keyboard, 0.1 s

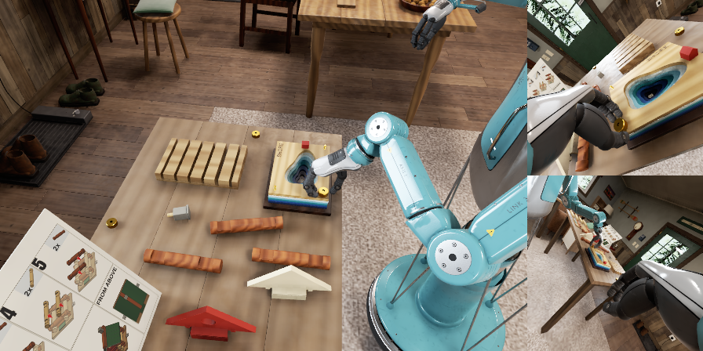R 499 544 1101, -27 94 -21, -76 -34 -56, 12, tips 16 33 125, 21 60 126, 4 60 125. L 152 676 603, 0 100 -1, 100 0 5, 29, tips 15 -24 124, 24 -68 126, 6 -68 125. Base. Camera 748, 0 72 69, 100 -1 0

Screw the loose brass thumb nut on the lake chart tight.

R> x1 L> a1 e7 x25 thumb 0 -1 1
